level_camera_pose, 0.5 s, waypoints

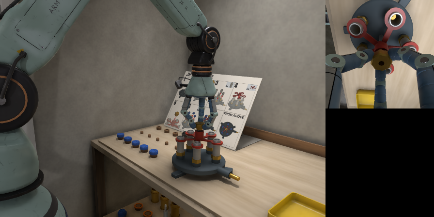R 114 222 738, -1 100 -1, 97 1 26, 25, tips 0 -18 146, 19 11 146, -17 11 146. Camera 379, 0 23 97, 100 0 0
R528556434499600499597501526025t500500500i500500500m500500500

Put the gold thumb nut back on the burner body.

R528556435500600500567500425010t502511495i478489488m515492493
